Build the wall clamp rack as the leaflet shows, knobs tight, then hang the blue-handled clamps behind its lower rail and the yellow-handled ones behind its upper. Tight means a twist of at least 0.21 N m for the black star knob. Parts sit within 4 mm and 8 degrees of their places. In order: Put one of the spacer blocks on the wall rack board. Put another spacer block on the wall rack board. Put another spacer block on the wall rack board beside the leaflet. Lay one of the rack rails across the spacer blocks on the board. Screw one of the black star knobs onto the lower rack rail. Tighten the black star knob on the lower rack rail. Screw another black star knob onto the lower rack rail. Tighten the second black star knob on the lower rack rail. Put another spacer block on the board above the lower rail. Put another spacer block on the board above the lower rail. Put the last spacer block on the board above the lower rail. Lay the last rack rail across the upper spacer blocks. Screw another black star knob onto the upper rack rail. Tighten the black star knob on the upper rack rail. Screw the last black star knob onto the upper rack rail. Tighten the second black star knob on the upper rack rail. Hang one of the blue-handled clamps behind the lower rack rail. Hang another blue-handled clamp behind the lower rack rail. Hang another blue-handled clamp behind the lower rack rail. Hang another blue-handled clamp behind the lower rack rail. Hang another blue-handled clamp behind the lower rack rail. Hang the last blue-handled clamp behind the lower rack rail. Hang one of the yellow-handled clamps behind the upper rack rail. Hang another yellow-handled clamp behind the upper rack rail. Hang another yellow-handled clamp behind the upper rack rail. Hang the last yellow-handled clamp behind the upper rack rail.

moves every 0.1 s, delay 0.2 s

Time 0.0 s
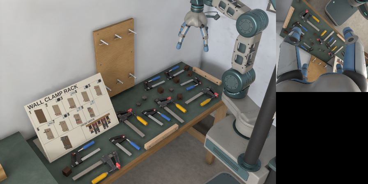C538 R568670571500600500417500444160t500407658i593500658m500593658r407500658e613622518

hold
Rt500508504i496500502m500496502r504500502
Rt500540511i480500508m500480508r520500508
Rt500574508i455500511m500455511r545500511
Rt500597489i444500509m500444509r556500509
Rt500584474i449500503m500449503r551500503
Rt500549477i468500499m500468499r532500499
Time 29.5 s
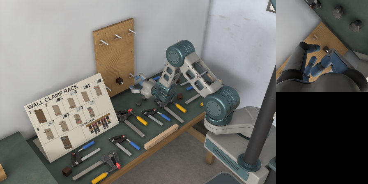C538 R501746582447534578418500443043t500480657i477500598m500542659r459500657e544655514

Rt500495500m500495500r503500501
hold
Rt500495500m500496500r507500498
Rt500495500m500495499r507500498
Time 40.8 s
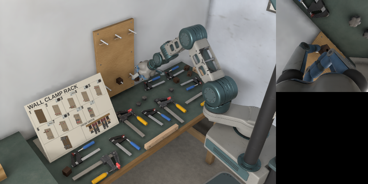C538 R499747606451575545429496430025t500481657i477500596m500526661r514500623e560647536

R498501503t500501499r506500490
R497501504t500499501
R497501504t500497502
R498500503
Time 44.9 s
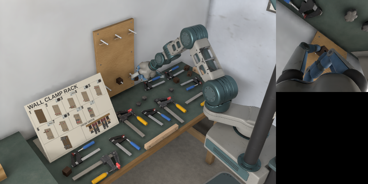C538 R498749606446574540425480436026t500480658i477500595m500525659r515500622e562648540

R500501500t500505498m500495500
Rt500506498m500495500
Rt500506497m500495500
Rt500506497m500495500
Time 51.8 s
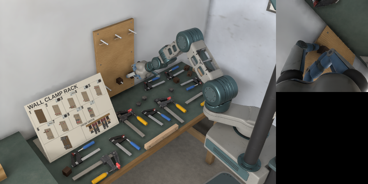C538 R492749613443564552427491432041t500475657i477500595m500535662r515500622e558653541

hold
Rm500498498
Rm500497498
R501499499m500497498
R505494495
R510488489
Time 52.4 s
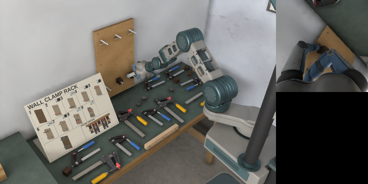C538 R493748613443564552427491432039t500476657i477500595m500534658r515500622e558653541

R517485479
R524487473
R532494479499502498500
R539501491499503496500
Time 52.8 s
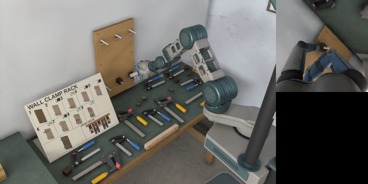C538 R499743605443564552427491432038t500476657i477500595m500532658r515500622e562645535

R542505503499503495500
R543505511499504496500
R542506515499503497500
R541506518499503497500
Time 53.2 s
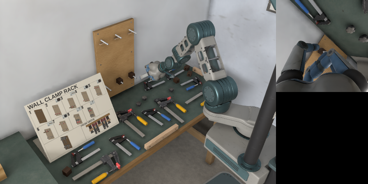C538 R517744605450568554424495436038t500476657i477500595m500532658r515500622e569640535

R540507520499503497500
R538507520499502497500
R538509520500502497500
R538509522500503497500
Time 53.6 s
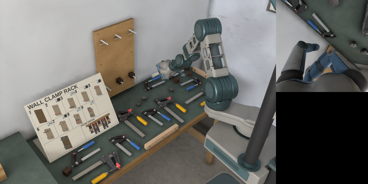C538 R534747612455570555421497439038t500476657i477500595m500532658r515500622e578640542

R537510523498502498500
R536512523497500499500
R535516523497499500500e526515524
R533519524496498501500e527519526
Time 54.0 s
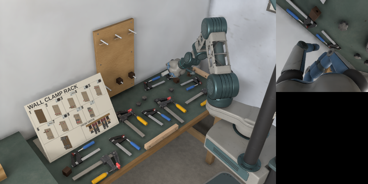C538 R552753623458573554420498440038t500476657i477500595m500532658r515500622e588643551

R531521523496498502500
R530521523496498502500
R524519518497498502500
R517514513498499501500
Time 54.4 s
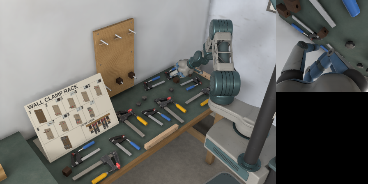C538 R564761632455575549421493439038t500476657i477500595m500532658r515500622e600652562

R508507506
R502502502
R500500500500500500500
hold
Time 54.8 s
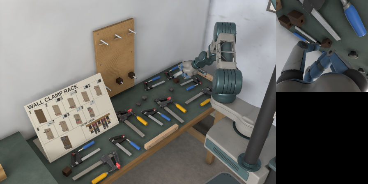C538 R568765635454575547422491438038t500476657i477500595m500532658r515500622e604656567

hold
R500505500
R499511501
R499517502
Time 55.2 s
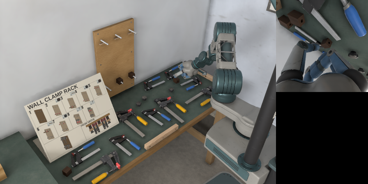C538 R568766635454575547422491438038t500476657i477500595m500532658r515500622e604657567

R499520501
R499518501
R499514501
R499507500
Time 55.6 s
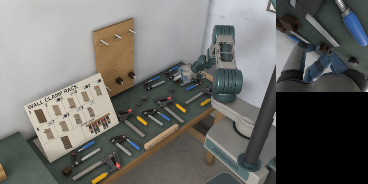C538 R568774636454575547422491438038t500476657i477500595m500532658r515500622e604663570

R500502499500501500500
hold
R500500500
Rt500506501m500495501
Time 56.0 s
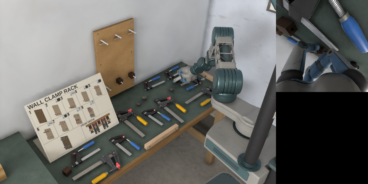C538 R568775636454575547422491439038t500476657i477500595m500532658r515500622e604664571

hold
Rm500495501
Rm500495501
Rm500495501
Rm500495501
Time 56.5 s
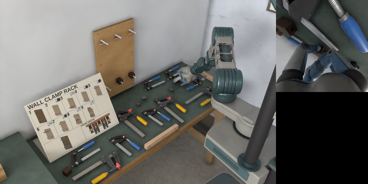C538 R568775636454575547422491439027t500481658i477500595m500527659r515500622e604664571

Rt500502499m500495500
Rt500503498m500495500
Rm500495500
Rt500504497
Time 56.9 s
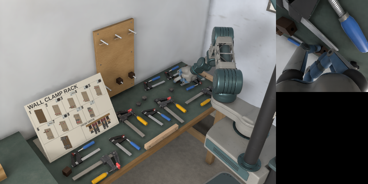C538 R568775636454575547422491439025t500481658i477500595m500525661r515500622e604664571

Rt500504498m500495500
Rt500504498
hold
hold
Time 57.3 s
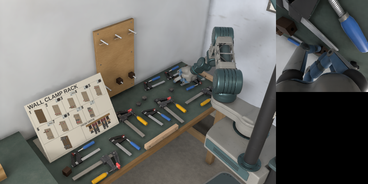C538 R568775636454575547422491439024t500482657i477500595m500526662r515500622e604664571

R500499500
R500496500
R500490500
R499483499
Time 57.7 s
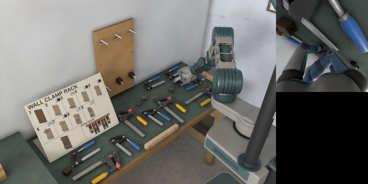C538 R568774636454575547422491439024t500483656i477500595m500526663r515500622e604664571

R495473496500499500500
R490466492500498500500
R481469485500498500500
R473477479500497500500
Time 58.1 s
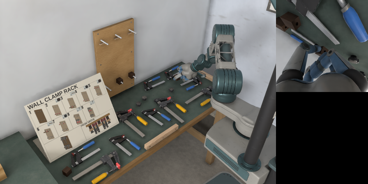C538 R566765635454575547422491438024t500483656i477500595m500526663r515500622e602655566

R467484476500497500500
R467488475500498500500
R467490474499498500500
R466492473499498500500
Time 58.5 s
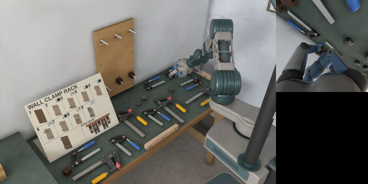C538 R553756624452575546424492435024t500483656i477500595m500526663r515500622e594647557

R466493473500498500500
R466494473500498500500
R466494474500498500500
R466495474500498500500
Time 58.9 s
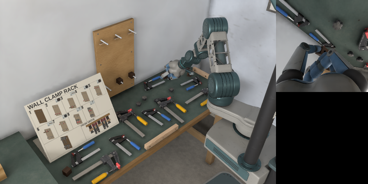C538 R540753614451575544426491433024t500483656i477500595m500526663r515500622e584643549

R466496473500498500500
R466496474
R466496474500499499500
R464496475500498499500e477499475
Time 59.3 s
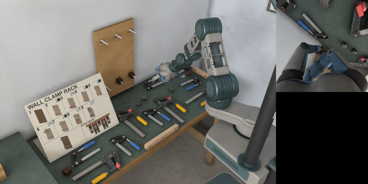C538 R523750602450575543428491431024t500483656i477500595m500526663r515500622e574640541

R463496476e477501475
R464497476
R463497476
R463498476
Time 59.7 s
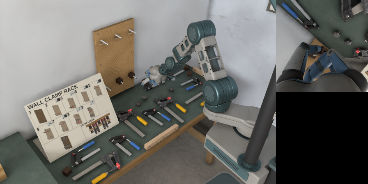C538 R510749593450576542429491430024t500483656i477500595m500526663r515500622e564640531

R463499477
R463499478
R462499478
R462499478
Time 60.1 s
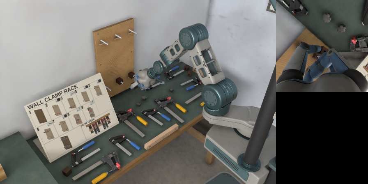C538 R491748582450576541429491430024t500483656i477500595m500526663r515500622e555642522

R462499478
R463499480
R470499484
R478500489
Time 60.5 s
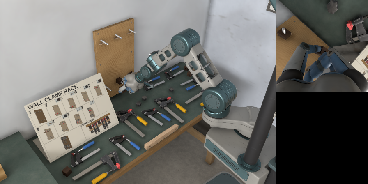C538 R475748573450576541429491430024t500483656i477500595m500526663r515500622e545645515

R489500495
hold
R500499499500500501500
hold
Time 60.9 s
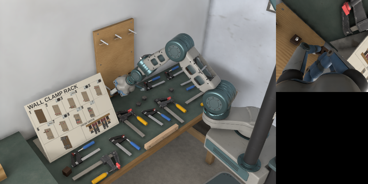C538 R469748570450576542429492430024t500483656i477500595m500526663r515500622e542647512

R500500500
hold
hold
R500500500499498502500
R500500500497496503500
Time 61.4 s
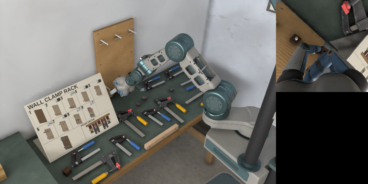C538 R469748570449576542429491430024t500483656i477500595m500526663r515500622e542647512

R500500501
R499501500499499501500
R498501500
R498500502
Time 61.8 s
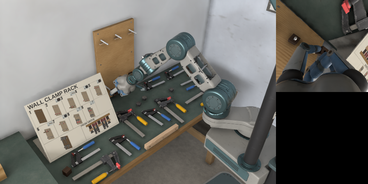C538 R469748570446575538432487428024t500483656i477500595m500526663r515500622e544647515

R498499503
R498499502
R498500503
R497500504
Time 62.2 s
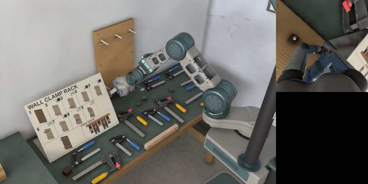C538 R468748570446575538432487428024t500483656i477500595m500526663r515500622e543647515

R497501505
R497500505
R497499505
R497500505
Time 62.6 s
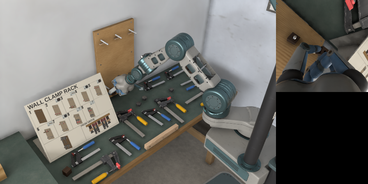C538 R466748572446575538432487428024t500483656i477500595m500526663r515500622e543648517

R496500505
R496500505
R497500504
R497500504501500501500
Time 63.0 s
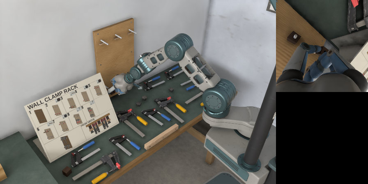C538 R465748574446575538432487428024t500483656i477500595m500526663r515500622e542650518

R497500505502500502500
R496500505502500502500
R497500505502500502500
R497500504503500502500
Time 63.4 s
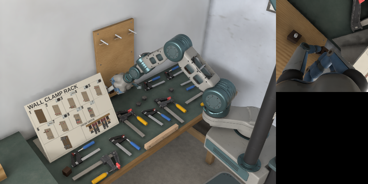C538 R463748576444573539432487427024t500483656i477500595m500526663r515500622e541651519

R497500504503500502500
R496500505503500502500
R496500505502500502500
R497500504502500503500
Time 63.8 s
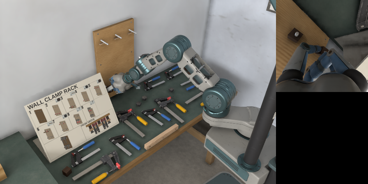C538 R462749577442570541433488427024t500483656i477500595m500526663r515500622e540652519

R497500504502500502500
R497500504502500502500
R498500503
R499500502
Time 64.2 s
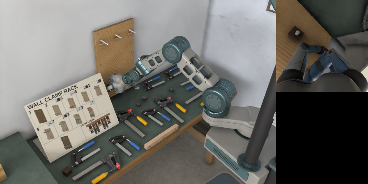C538 R460749579440567544433488426024t500483656i477500595m500526663r515500622e540654520

R499500502
R498500503
R498500503
R499500503
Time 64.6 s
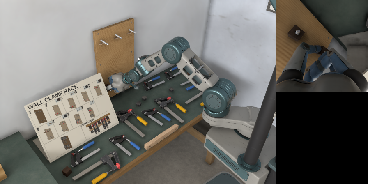C538 R459749580440567544433488426024t500483656i477500595m500526663r515500622e540655520

R499500502
R499499502
R499499502
R499500502
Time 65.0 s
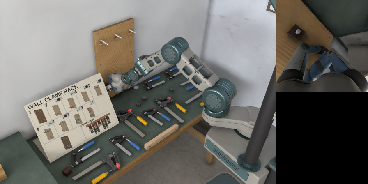C538 R458749581440567544433488426024t500484656i477500595m500526663r515500622e539655521

R499500502
R499500502
R499500502
hold
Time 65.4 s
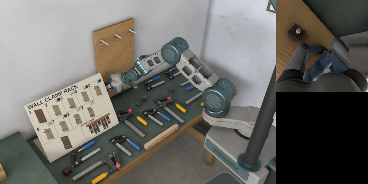C538 R458749582440567544433488426024t500484656i477500595m500527663r515500622e539656521

R499500501
hold
hold
Rt500494500m500505499
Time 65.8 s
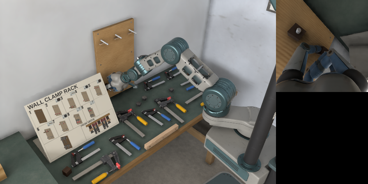C538 R458749582440567544433488426024t500484656i477500595m500526663r515500622e539656521

Rt500491500
Rt500491500m500505499
Rt500497501m500505499
Rm500505499
Rm500505499
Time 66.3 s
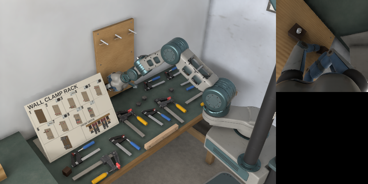C538 R458749583440566544433488426037t500475656i477500595m500531662r515500622e539656522

Rm500502499
Rm500499498
Rt500500501m500497498
Rm500497498
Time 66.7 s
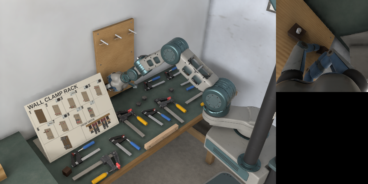C538 R457749582440567544433488426039t500476657i477500595m500534660r515500622e539656522

Rm500497498
hold
R501498499
R505493495
R510487490
R520481487
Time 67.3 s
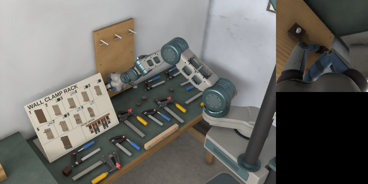C538 R458748581440567544433488426036t500476658i477500595m500531658r515500622e540655521

R530478488e520472484
R537480490e524473486
R539484489e525475490
R540491489499502499500
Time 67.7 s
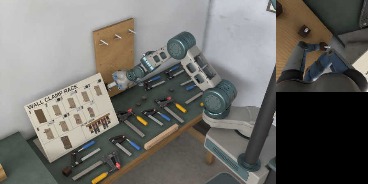C538 R470739576439566544433488426036t500476658i477500595m500531658r515500622e547644515

R539494487497503498500
R535496484494507497500
R532498483491510496500
R529499482489512496500
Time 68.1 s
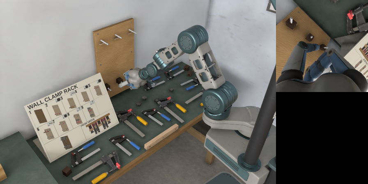C538 R486736570443569545429486431036t500476658i477500595m500531658r515500622e556635509

R528499483489513496500
R527499482489513495500
R526499480489513495500
R525499480489513495500
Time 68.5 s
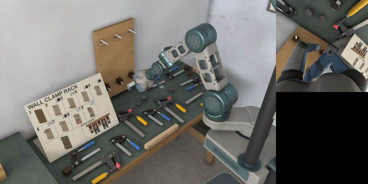C538 R499735561456580542416481449036t500476658i477500595m500531658r515500622e562630501

R524499480489512496500
R523499479489512496500
R521499479489512495500
R516499482491510496500
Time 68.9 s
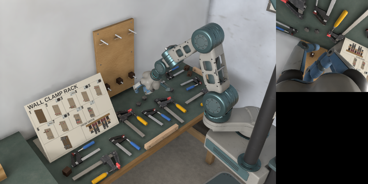C538 R509735553466587536409479466036t500476658i477500595m500531658r515500622e566627494

R511500487494508497500
R505500493496504498500
hold
R500500501
